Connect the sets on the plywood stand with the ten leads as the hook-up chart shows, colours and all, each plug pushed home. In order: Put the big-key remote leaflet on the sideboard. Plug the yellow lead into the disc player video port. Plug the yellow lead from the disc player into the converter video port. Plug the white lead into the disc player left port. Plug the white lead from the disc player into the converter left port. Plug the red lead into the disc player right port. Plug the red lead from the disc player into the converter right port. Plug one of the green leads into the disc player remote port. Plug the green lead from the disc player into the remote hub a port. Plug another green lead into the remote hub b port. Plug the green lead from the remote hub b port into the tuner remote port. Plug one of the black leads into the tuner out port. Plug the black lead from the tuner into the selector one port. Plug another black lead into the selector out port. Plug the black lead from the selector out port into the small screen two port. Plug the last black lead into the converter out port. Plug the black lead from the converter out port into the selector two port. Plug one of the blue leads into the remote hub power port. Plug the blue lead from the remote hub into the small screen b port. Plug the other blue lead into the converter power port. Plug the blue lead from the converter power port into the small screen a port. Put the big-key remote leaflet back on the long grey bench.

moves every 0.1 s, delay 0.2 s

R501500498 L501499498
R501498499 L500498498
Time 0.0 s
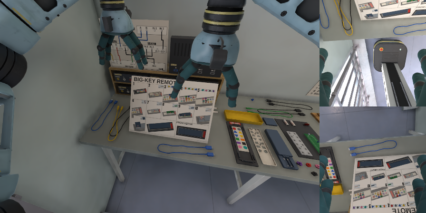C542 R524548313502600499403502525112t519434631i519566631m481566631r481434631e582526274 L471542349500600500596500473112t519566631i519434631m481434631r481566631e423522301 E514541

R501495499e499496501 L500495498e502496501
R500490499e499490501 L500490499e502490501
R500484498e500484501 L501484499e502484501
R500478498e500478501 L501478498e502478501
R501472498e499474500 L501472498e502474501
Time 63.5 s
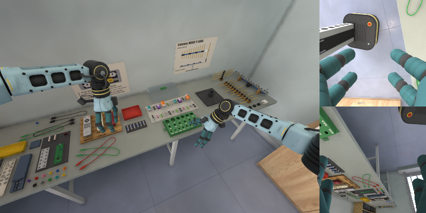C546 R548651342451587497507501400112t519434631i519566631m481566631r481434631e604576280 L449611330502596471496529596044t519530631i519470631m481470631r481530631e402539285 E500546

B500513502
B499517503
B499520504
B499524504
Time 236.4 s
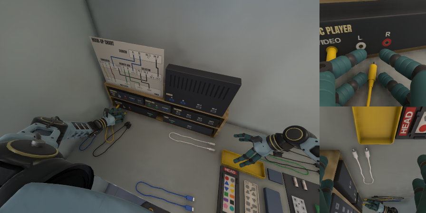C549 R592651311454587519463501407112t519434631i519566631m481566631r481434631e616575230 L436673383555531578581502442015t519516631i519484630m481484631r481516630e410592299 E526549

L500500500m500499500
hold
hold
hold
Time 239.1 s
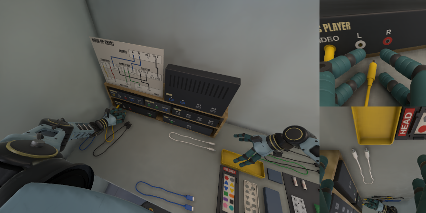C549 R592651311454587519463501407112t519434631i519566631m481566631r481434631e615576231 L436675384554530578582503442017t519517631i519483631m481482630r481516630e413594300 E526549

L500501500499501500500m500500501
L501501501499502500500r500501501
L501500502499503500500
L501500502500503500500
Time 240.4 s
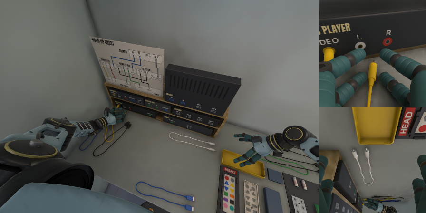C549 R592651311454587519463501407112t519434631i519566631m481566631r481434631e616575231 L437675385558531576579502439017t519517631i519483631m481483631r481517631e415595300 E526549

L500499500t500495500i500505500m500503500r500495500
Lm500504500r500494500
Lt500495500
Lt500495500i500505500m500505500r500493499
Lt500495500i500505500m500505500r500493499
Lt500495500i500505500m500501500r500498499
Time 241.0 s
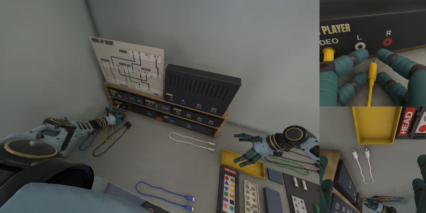C549 R592651311454587519463501407112t519434631i519566631m481566631r481434631e616575231 L437675385558531575579502439008t519512631i519487631m481486631r481513632e415595300 E526549

Lt500495500i500505500m500500499
Lt500495500i500505500m500500499
L501500499t500494500i500505500
Li500506499
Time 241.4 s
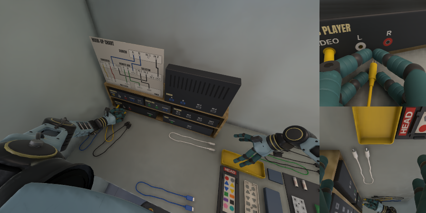C549 R592651311454587519463501407112t519434631i519566631m481566631r481434631e616575230 L437674385558531575579502439000t519506631i519492631m481486631r481512632e415595300 E526549

Li500508499
Lt500494497i500509496m500506498r500493498
Lt500491495i500513494m500510497r500490496
Lr500489497
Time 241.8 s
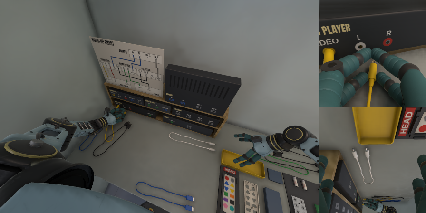C549 R592651311454587519463501407112t519434631i519566631m481566631r481434631e616575231 L437675385558531576579502439000t519504633i519492633m481486631r481512631e415595300 E526549

Lr500490496
hold
hold
L499496497500498500500
L497491495501496500500
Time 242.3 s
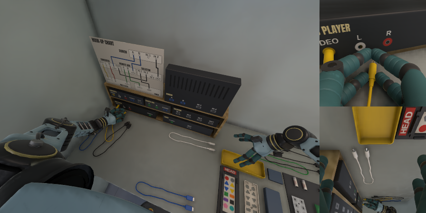C549 R592651311454587519463501407112t519434631i519566631m481566631r481434631e616575231 L437675385558531576579502439000t519504632i519493633m481487631r481511631e415595300 E526549

L495487491501493500500
L493484487501491500500
L490485483500491500500
L487486481500491500500
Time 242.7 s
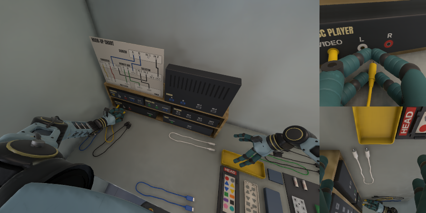C549 R592651310454587519463501407112t519434631i519566631m481566631r481434631e616575230 L436672383553531579582503443000t519504632i519493633m481487631r481510631e410591298 E526549

L484489480500491500500
L482492480500490500500
L480494479500491500500
L479496480500492500500
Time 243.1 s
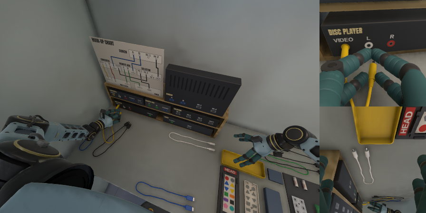C549 R592651311454587519463501407112t519434631i519566631m481566631r481434631e616575230 L431669378545531584588503452000t519504632i519493633m481487631r481510631e401585295 E526549

L478499481500493500500
L478502482501494500500
L478503483501494499500
L477504484500495500500
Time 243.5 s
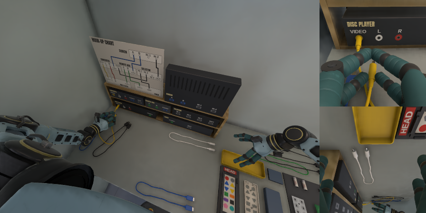C549 R592651311454587519463501407112t519434631i519566631m481566631r481434631e616575230 L425668372537531588592503461000t519504632i519493633m481487631r481510631e397581292 E526549

L477505485500495500500
L478507486500495500500
L480507488500495500500
L484506491
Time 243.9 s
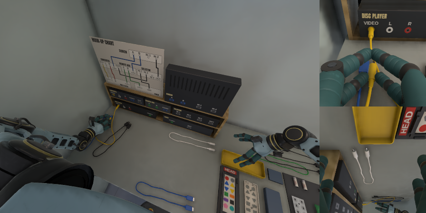C549 R592651311454587519463501407112t519434631i519566631m481566631r481434631e616575230 L416670367531531590594503466000t519504632i519493633m481487631r481510631e395580290 E526549

L490504494
L495502496
hold
hold
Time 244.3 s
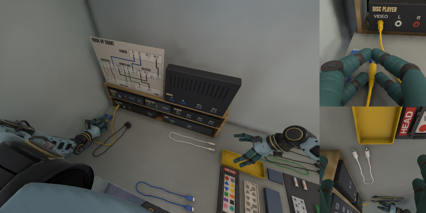C549 R592651311454587519463501407112t519434631i519566631m481566631r481434631e616575230 L412671365529531591595502469000t519504632i519493633m481487631r481510631e395581289 E526549

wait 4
L501499499
hold
hold
L501500499
L501501498
L501502498
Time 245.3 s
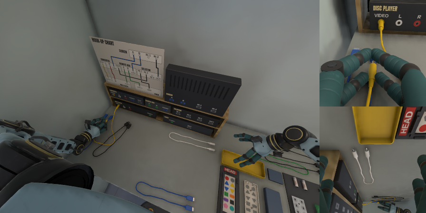C549 R592651311454587519463501407112t519434631i519566631m481566631r481434631e616575230 L412672365528531591595503469000t519504632i519493633m481487631r481510631e395582289 E526549

L500502499
L500502499
L500502499
L500502499
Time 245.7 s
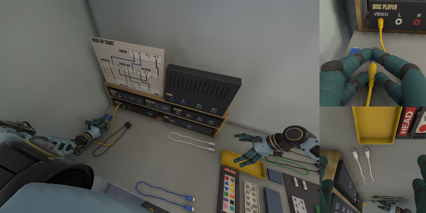C549 R592651311454587519463501407112t519434631i519566631m481566631r481434631e616575230 L412672364529531591595503469000t519504632i519493633m481487631r481510631e396582289 E526549

L499502499
hold
L500501499
hold
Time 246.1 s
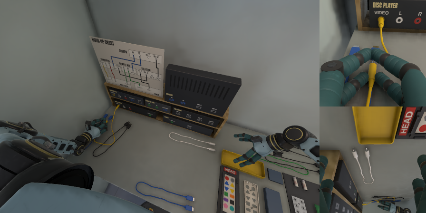C549 R592651311454587519463501407112t519434631i519566631m481566631r481434631e616575230 L412673364528531591595503469000t519504632i519493633m481487631r481510631e396583289 E526549

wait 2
Lt500492497i500511495m500508497r500492497
L500500499t500493497i500510495m500507497r500493497
Lt500494497i500509496m500506498r500494498
L501501499t500494497r500495498
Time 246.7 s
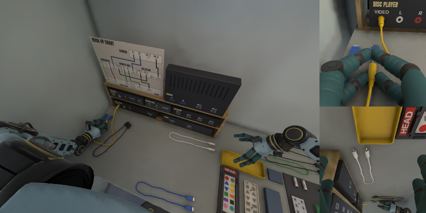C549 R592651311454587519463501407112t519434631i519566631m481566631r481434631e616575231 L412674365528531591595503469000t519504632i519493633m481487631r481510631e396584289 E526549

Li500509496m500505498
Lt500494498i500508497
Lm500505499
hold
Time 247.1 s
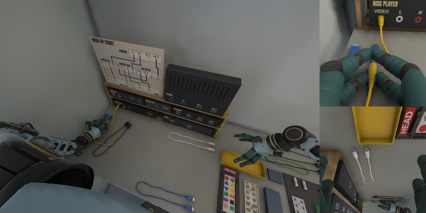C549 R592651311454587519463501407112t519434631i519566631m481566631r481434631e616575231 L412674364528531591595502469000t519504632i519492633m481487631r481511631e396584289 E526549

Lm500505499r500495499
hold
Lr500495498
Lr500495498
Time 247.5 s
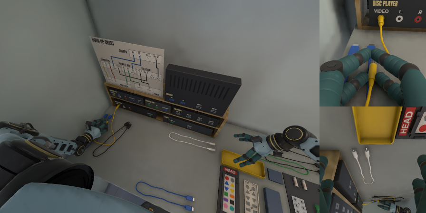C549 R592651311454587519463501407112t519434631i519566631m481566631r481434631e616575231 L412674364528531591595503469000t519504632i519492633m481487632r481511632e397584289 E526549

hold
hold
hold
hold
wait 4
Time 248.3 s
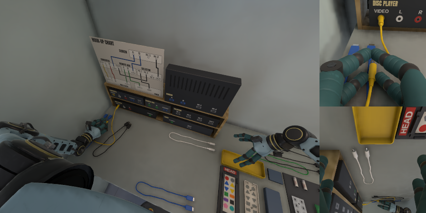C549 R592651311454587519463501407112t519434631i519566631m481566631r481434631e616575231 L412674364528531591595503469000t519504632i519492633m481487632r481511632e397584289 E526549

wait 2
Lt500492497i500512495m500508497r500491497
Lt500492496i500513494m500509496r500490496
Lt500491496m500510496
Li500514494
L500499499
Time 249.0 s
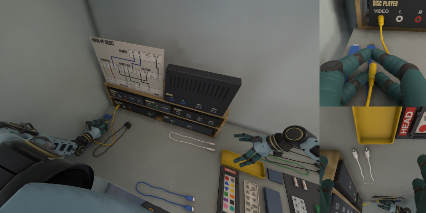C549 R592651311454587519463501407112t519434631i519566631m481566631r481434631e616575231 L412674364528531591595503469000t519503632i519492633m481487631r481510632e397584289 E526549

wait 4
L501494500
L502489501501500500500
L505484502501501500500
L509481503501503500500
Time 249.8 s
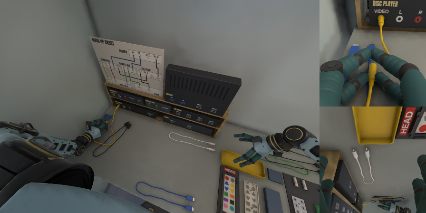C549 R592651311454587519463501407112t519434631i519566631m481566631r481434631e616575230 L412673365528531591595503469000t519503632i519492633m481487631r481510631e396583289 E526549

L516481503501505500500
L523483501500506500500
L529486500500507500500
L531489499500508499500
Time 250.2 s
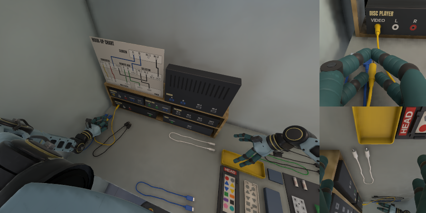C549 R592651311454587519463501407112t519434631i519566631m481566631r481434631e616575230 L415669366530531590594503467000t519503632i519492633m481487631r481510631e394579289 E526549

L532493497499509498500
L531497496498510496500
L530499494497511494500
L528501493497511494500
